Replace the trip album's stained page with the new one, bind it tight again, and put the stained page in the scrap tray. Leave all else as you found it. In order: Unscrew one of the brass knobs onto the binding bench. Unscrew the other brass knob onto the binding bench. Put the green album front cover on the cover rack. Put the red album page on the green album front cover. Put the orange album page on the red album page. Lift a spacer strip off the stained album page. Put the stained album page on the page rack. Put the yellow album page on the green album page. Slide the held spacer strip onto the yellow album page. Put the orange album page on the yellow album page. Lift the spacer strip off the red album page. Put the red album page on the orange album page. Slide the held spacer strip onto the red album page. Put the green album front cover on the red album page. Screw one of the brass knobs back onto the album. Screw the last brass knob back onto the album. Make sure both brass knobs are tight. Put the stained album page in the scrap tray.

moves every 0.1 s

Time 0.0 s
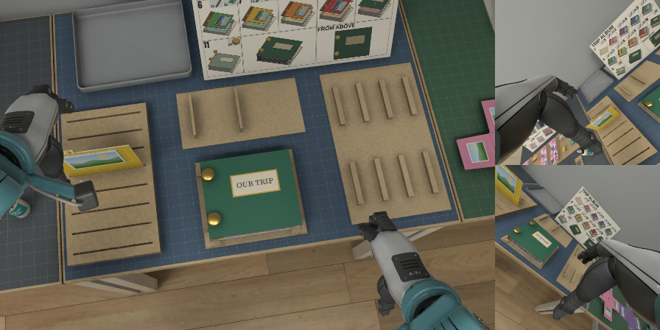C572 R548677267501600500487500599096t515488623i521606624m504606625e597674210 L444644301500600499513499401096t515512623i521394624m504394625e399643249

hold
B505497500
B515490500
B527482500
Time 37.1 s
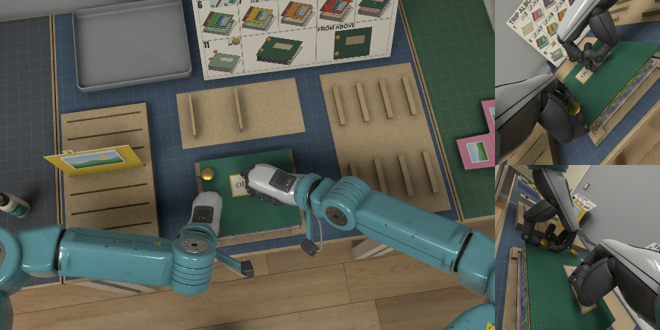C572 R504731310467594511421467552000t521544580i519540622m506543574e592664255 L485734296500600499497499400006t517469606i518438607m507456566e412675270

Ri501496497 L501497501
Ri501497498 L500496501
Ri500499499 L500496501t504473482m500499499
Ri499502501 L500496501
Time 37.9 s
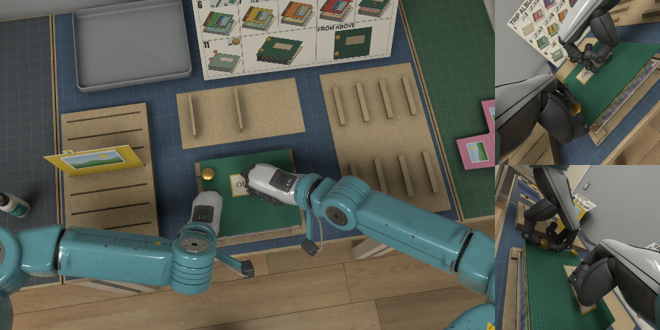C572 R504730310467594511421467551000t521544580i519540621m506543574e592664255 L485734296500600499497499400007t518469607i518438608m507455563e412675270

R501507499 L501495501
Ri499502501 L501495501
R501508499i499503501 L500494501
R501509499 L500494500
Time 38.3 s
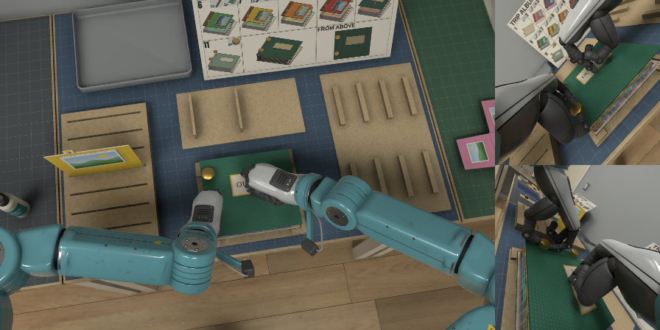C572 R504730310467594511421466551000t521544580i519540621m506543574e593666254 L485733296500600499497499400007t518469607i518438608m507455563e412674270

hold
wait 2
R501509499 L500497501
R501508499 L500499501
R501507499 L500500501
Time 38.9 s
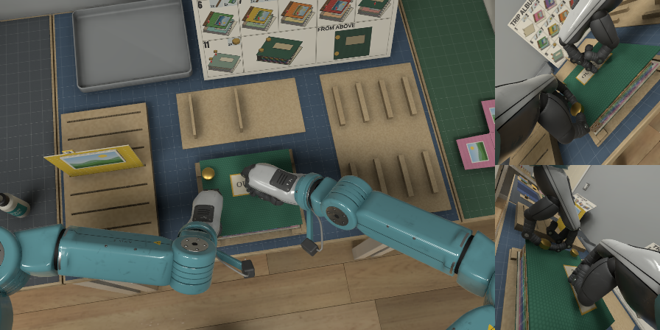C572 R504730310467594511421467552000t521544580i519540621m506543574e593666254 L485733296500600499497499400007t518469607i518438608m507455563e412674270

L500501501
R501505499 L500501501
Ri499502501 L500502501
R501503499 L500502501
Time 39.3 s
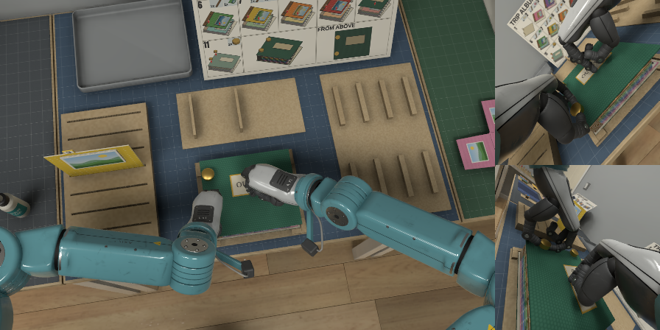C572 R505730310468594511421467552000t521544580i518541621m506543574e593666254 L485734296500600500497500400007t518469607i518438608m507455563e412675270

Ri499501500 L500503501
R500502500i499500500
hold
Ri500499500
Ri500499499
Ri500499499
R501499500
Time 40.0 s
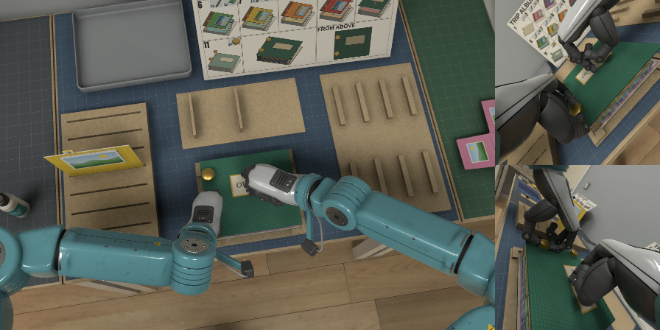C572 R505731309468594510421467552000t521544580i519541621m506543574e593666254 L485734296500600500497500400007t518469607i518438608m507455563e412675270

R503495501i500498500
R508490503i499502501
R514488505i499505503
R520489507i499506503
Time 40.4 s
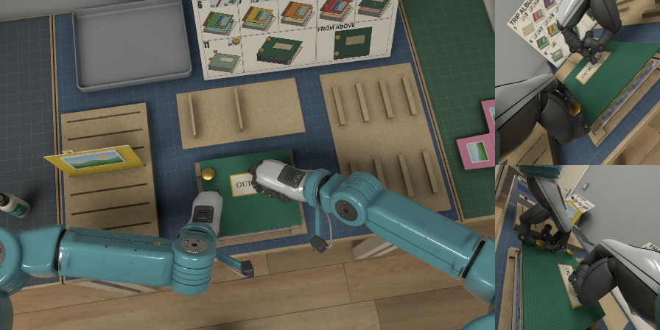C572 R509726311468594510421467552000t521544580i518544623m506543574e595667251 L485734296500600500497500400007t518469607i518438608m507455563e412675270

R524492509i499505502
R527495510
R529496510
R529497509 Lt503473480
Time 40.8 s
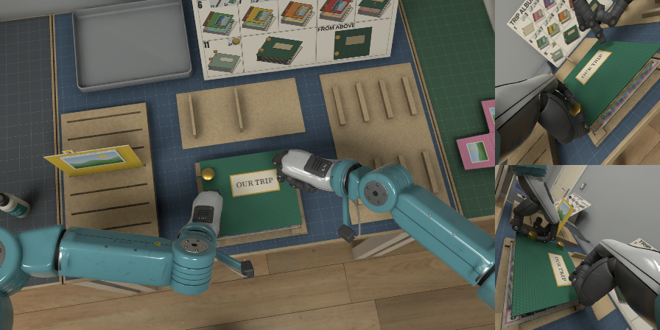C572 R521724315468594510421467552000t521544580i518546624m506543574e598669246 L485734296500600500497500400007t518469607i518438608m507455563e412675270

R526498508500500501500
R522499507
R517500506
R510500504
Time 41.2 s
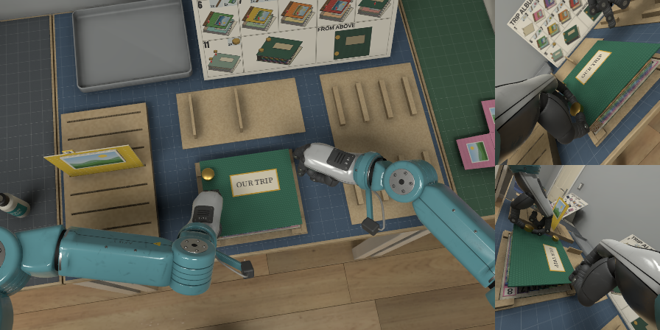C572 R529723317467594510421466551000t521544580i518546624m506543574e600670243 L485734296500600500497500400006t518469606i518438608m507455563e412675270

R504501501
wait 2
R500500501
L500501501499499500500
L500501501500491500500e507511500
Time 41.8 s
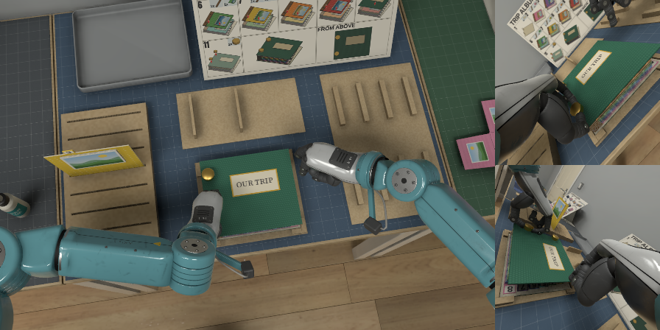C572 R529723317467594510421467552000t521544580i518546624m506543574e600671242 L485734296500600500497500400006t518468607i518438608m507455563e412675270

L500501501500481500500e516522498
L501502500499469500500
L501501500499460500500
L501501500499456501500
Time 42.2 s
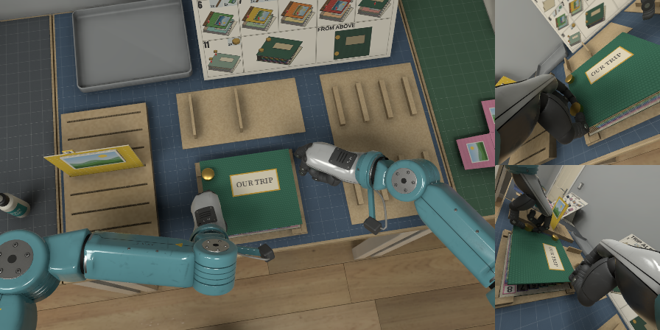C572 R529723317467594510421467552000t521544580i518546624m506543574e600671242 L486734295501600500537499407006t517468606i518438608m507455563e422683269

L501501500499457501500e540501492
L501501500500464501500e532493494
L501501500500473500500e523491495
L501501500500485500500
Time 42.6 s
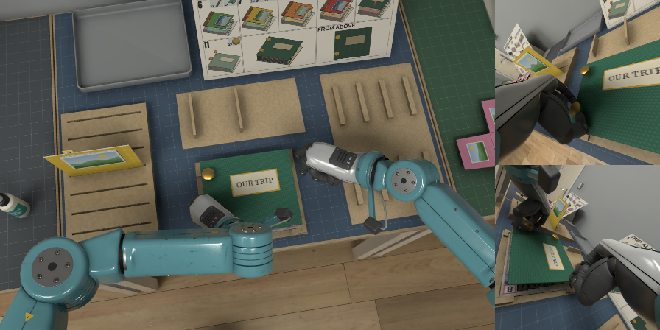C572 R529724317467594510421467552000t521544580i518546624m506543574e600671242 L486734295501600500578499438006t517468606i518438608m507455563e435682266

hold
hold
L500501500499500500500
hold
Lt502485493i503516492
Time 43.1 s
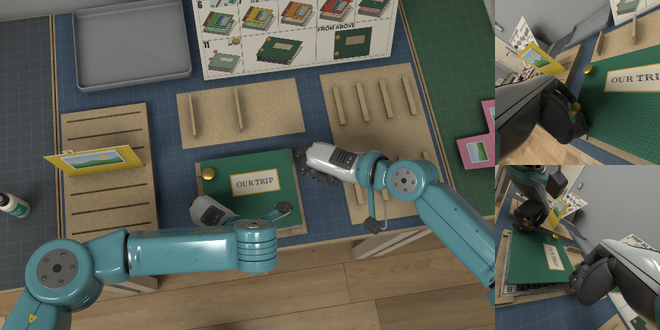C572 R529723317467594510421467552000t521544580i518546624m506543574e600671242 L486734295501600500581499441006t517468606i518438608m507455563e436682265

Lt499500500i500501500
L500500500t500501500i500500501
Lt500502499i500500499
Lt500502499i500500499
L500501500t500502499i500499499
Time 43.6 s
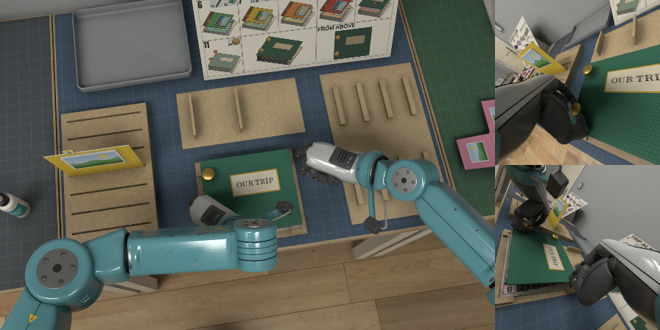C572 R529724317467594510421467552000t521544580i518546624m506543574e600671242 L486734295501600500581499441011t516471607i517435609m507455563e436682265

Lt500508500i499492499m500501504
Lt500513499i499486498m500500506
Lt500510500i499489499m500500506
Lt500505500i500496500m500500506
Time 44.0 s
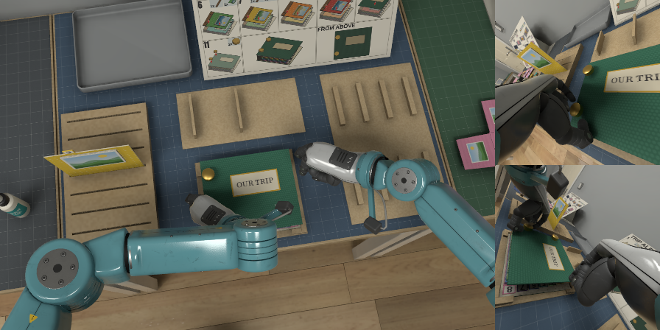C572 R529724317467594510421467552000t521544580i518546624m506543574e600671242 L486734295501600500581499441028t516482606i516423607m507456569e436682265

Lt500501500m500501505
hold
L500500500500505500500t500499500m500500502
L499500500500514500500
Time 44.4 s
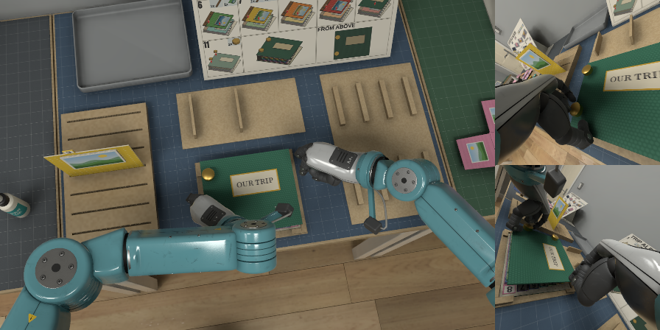C572 R530724317467594510421467552000t521544580i518546624m506543574e600671242 L486734295501600500578499437027t516482607i517424608m507457574e435682266

L499500501500526500500e478491508
L499500501500537500500
L499500500500544500500e461495508
L499500500500546500500e457507504
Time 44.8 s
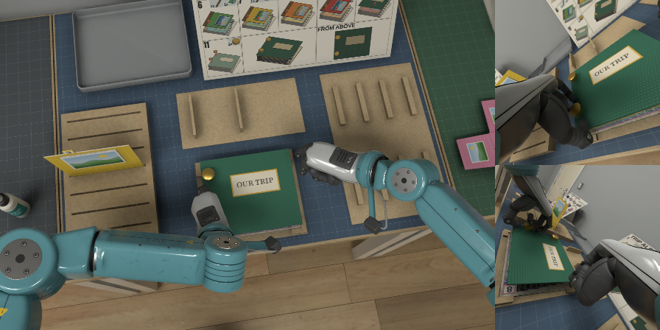C572 R529723317467594510421466552000t521544580i518546624m506543574e600671242 L486734296500600500532500405027t516482607i517424608m507456574e423678269

L499500500500546500500e456511501
L499500501500546500500
L499500502500546500500
L499500502499546500500
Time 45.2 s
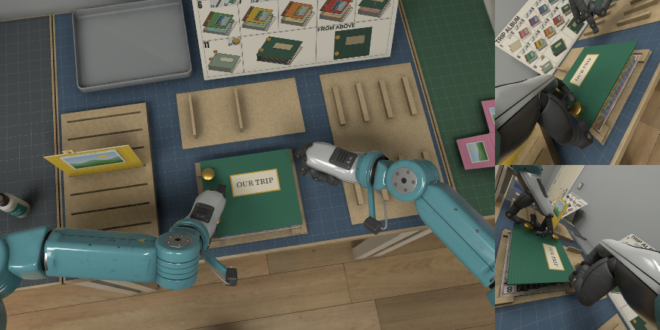C572 R529724317467594510421466552000t521544580i518546624m506543574e600671242 L485734296499600500466500406027t516482607i517424608m507456574e406680269

L500500502499546500500e467491496
L500500501499547499500
L500501501499545499500
L500500502499542499500
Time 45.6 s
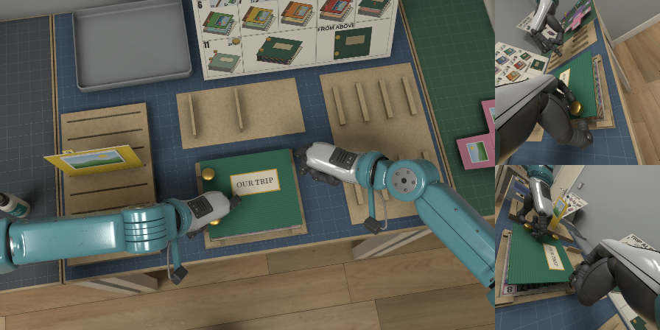C572 R529724317467594510421467552000t521544580i518546624m506543574e600671242 L485734296499600500415499448027t516482607i517424608m507456574e395677268

L501500503500540500500
L501500503500540500500
L502500501500541500500
L502499500500543499500
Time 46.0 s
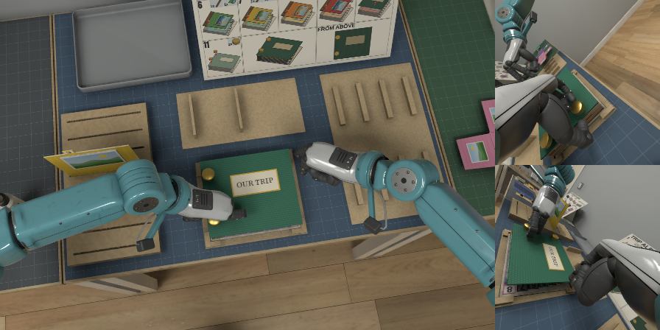C572 R529724317467594510421467552000t521544580i518546624m506543574e600671242 L486734297499600500400499504027t516482607i517424608m507456574e398680268

L502500500500546499500
L502500500500547500500e545503504
L502500500500546500500
L501499500501538500500
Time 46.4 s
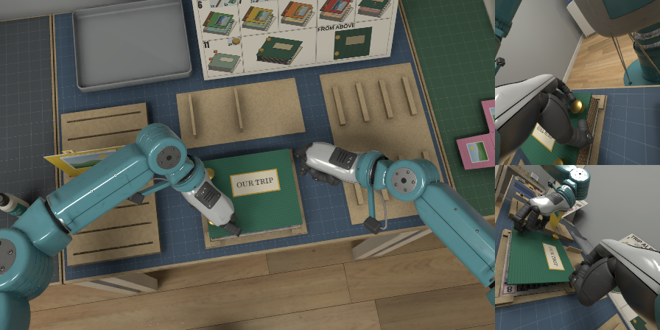C572 R530724317467594510421467552000t521544580i518546624m506543574e600671242 L487734297501600500424501565027t516482607i517424608m507456574e415682269

L501500499500529501500
L500500499501516501500
L500500499501506501500
hold
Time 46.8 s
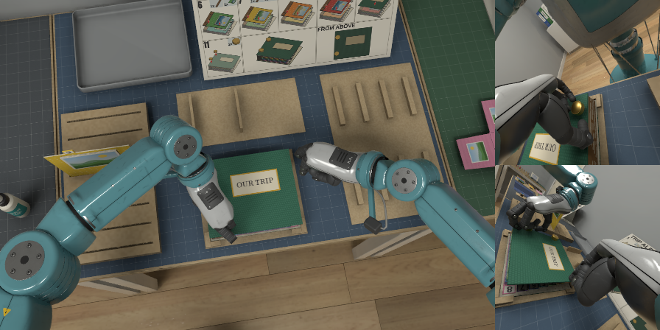C572 R529723317467594510421467552000t521544580i518546624m506543574e600671242 L487734297500600500439500579027t516482607i517424608m507456574e426681268

hold
hold
Lt501495500i500505500
hold
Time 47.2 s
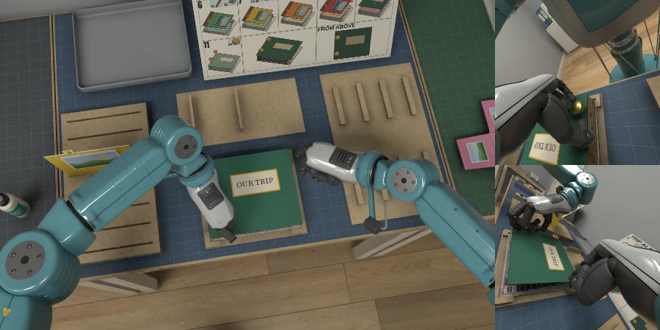C572 R529724317467594510421467552000t521544580i518546624m506543574e600671242 L487734297500600501439499579023t516480607i517426608m507456574e426681268

Li500505500
Li501505500
Li501505500
Lt500499500i501505500
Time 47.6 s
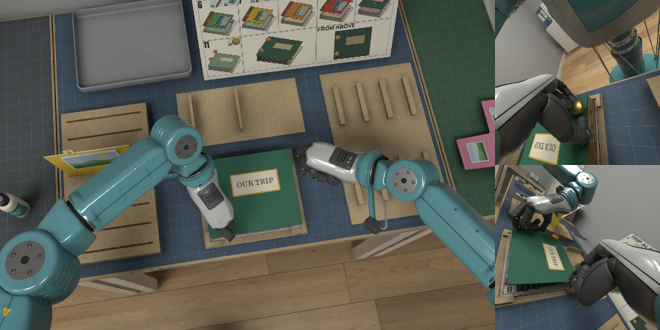C572 R529724317467594510421467552000t521544580i518546624m506543574e600671242 L487734297500600501438499579017t517477607i517433608m507456574e426681268

Lt499504500i500505500
Lt500500499i500501499
Lt500495499i500504498m500500499
Lt501489497i502509495m500500497
Lt501486496i502513494
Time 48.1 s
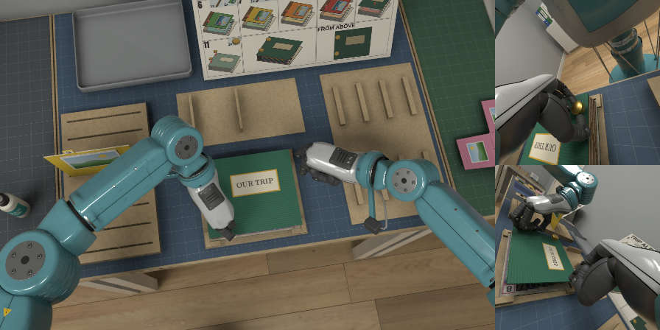C572 R530724317467594510421467552000t521544580i518546624m506543574e600671242 L487734297500600501439499579009t517471605i518437607m507456572e426681268

Lm500500497
Lt501490497i502512495m500500497
Li502513495m500500497
L499500501t502489496m500500497
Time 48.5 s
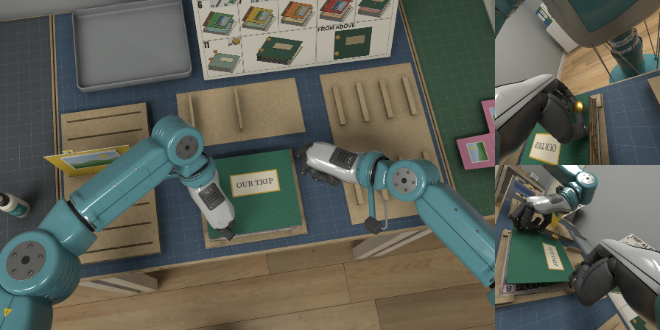C572 R530723317467594510421467552000t521544580i518546624m506543574e600671242 L487734297500600501439499579007t516469605i518438607m507456568e426681268

Li502514494m500500497
Li503514493m500500497
hold
Lm500500497
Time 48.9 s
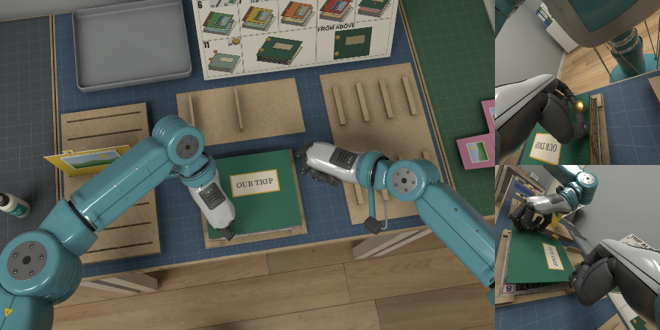C572 R530724317467594510421467552000t521544580i518546624m506543574e600671242 L487734297500600501438499579006t517468605i519438607m507456565e427681268

L498500501500499500500
L497500501500492500500e485498503
L497501501500482500500m500499499
L496501501500470500500
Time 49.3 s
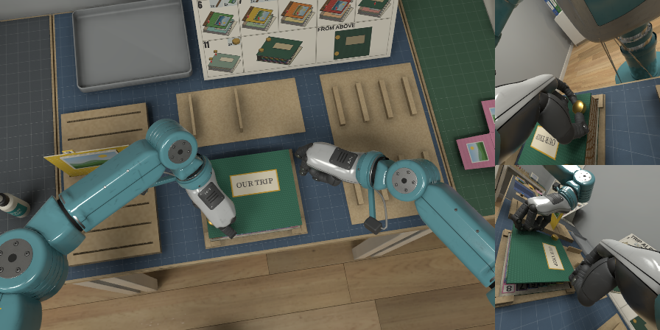C572 R530724317467594510421467552000t521544580i518546624m506543574e600671242 L487734297499600501425499567006t516468606i519438607m507456563e421681269

L496500501500460500500
L496500500500455499500e449496498
L497501499500455499500
L497501498499457499500
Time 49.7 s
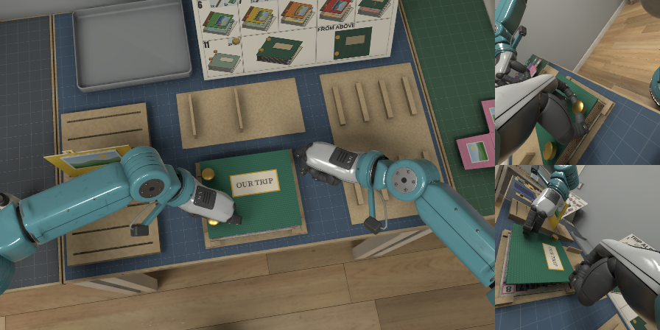C572 R529723317467594510421467552000t521544580i518546624m506543574e600670242 L486734298498600501400498509006t516468606i519438607m507455563e402679269

L498501498499459499500
L498501497500461499500e484483499
L499501496500462499500e490500498
L500501496499461499500e496511499
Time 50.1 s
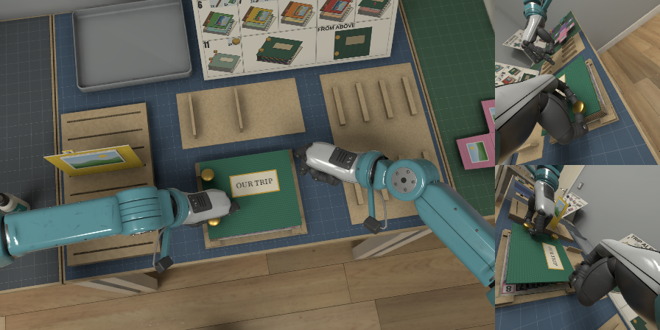C572 R529724317467594510421467552000t521544580i518546624m506543574e600671242 L485734297499600500411499454006t516468606i520439607m507455563e394675268

L501501496500458499500t504490495
L502500496500456500500
L503500496500455500500
L504500497501454500500
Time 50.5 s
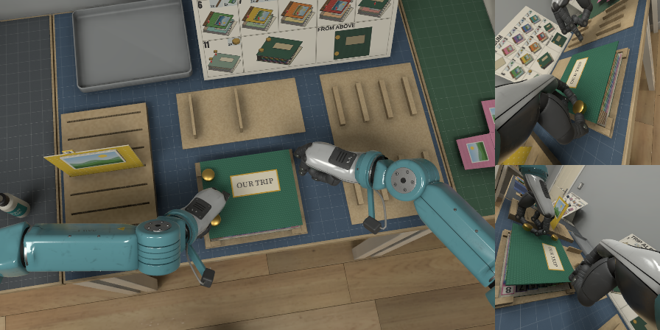C572 R529723317467594510421467552000t521544580i518546624m506543574e600671242 L484734297500600499457499410005t516468606i520439607m507455563e399679269

L504500497501454500500
L505500498501455500500
L506500499500455500500
L506500499500454500500t503490495i501512494
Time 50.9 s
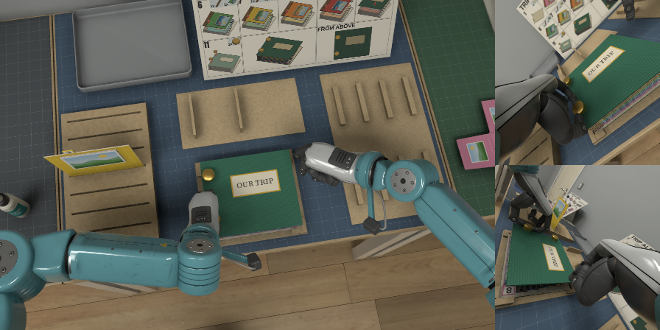C572 R529723317467594510421467552000t521544580i518546624m506543574e600671242 L484734295501600499521499402005t515468606i519439607m507455563e414683269

L506501500500454501500e547504494
L506501501500457501500e544495494
L506500502500465501500e536490495
L505500503500476501500
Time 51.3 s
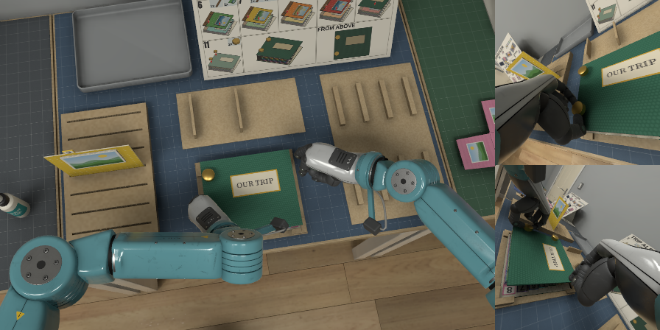C572 R529723317467594510421467552000t521544580i518546624m506543574e600671242 L485734294501600499570499428005t512468606i518439607m507455563e430683267

L504499503501488500500
L504499503
L504499503500499500500
hold
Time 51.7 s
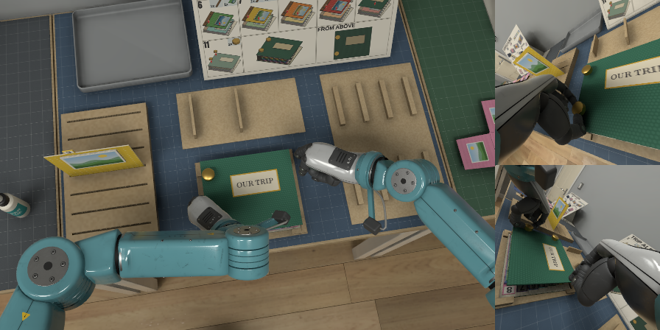C572 R529723317467594510421467552000t521544580i518546624m506543574e600671242 L485734294501600500574499433005t512468606i518439607m507455563e432683266

hold
Lt506491497i502511494
Lt503496498i501505498
L504501503t500501500i500501500
Li500499500
Lt501502499
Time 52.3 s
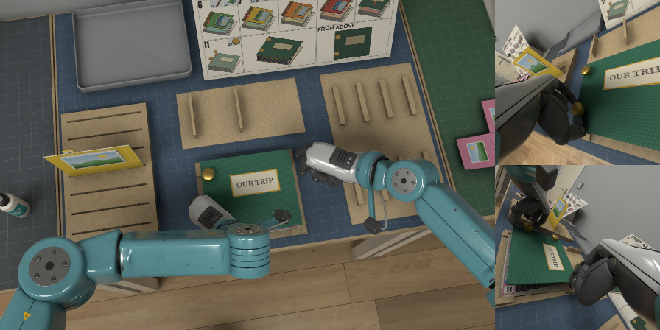C572 R529723317467594510421467552000t521544580i518546624m506543574e600671242 L485734295501600500574499433008t511469606i518436608m507455563e433683266

Lt501503500i500499499
Lt501504501i500498499
Lt503510500i499491499m500501505
Lt504514500i498487499m500502507
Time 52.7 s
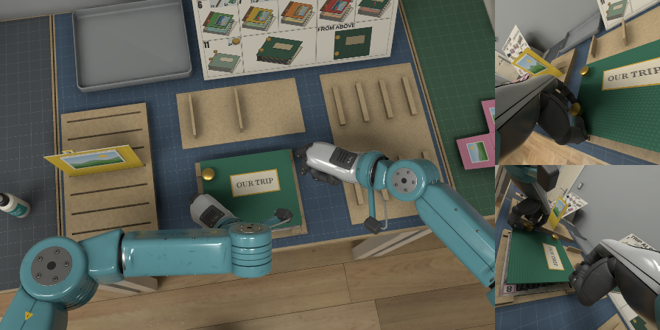C572 R530724317467594510421467552000t521544580i518546624m506543574e600671242 L486734295501600500574499433018t512476606i517430607m507456565e433683266

Lt504509500i499490500m500501509
Lt502503500i499497500
Lt501500500m500499504
hold
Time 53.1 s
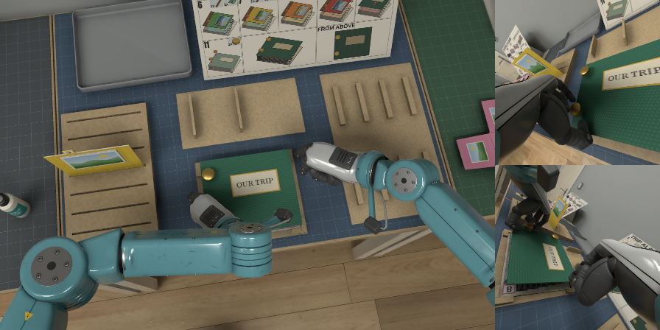C572 R529724317467594510421467552000t521544580i518546624m506543574e600671242 L486734295501600500574499433027t515482606i516424607m507457573e433683266

L500500500500507500500m500500502
L500500500500517500500e486493504
L499500501500529500500
L498500501500540500500
